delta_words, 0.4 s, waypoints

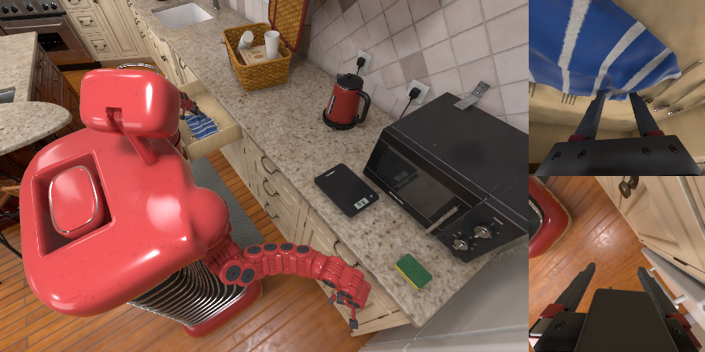R 267 1103 162, 0 100 0, 98 0 -21, 80. L -456 1049 1265, 21 87 44, -92 2 40, 44. Camera 1811, -3 81 59, 100 4 0

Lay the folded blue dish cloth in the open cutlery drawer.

R right 0 L left 4 down 2 away 7 tipaway 0 open 1
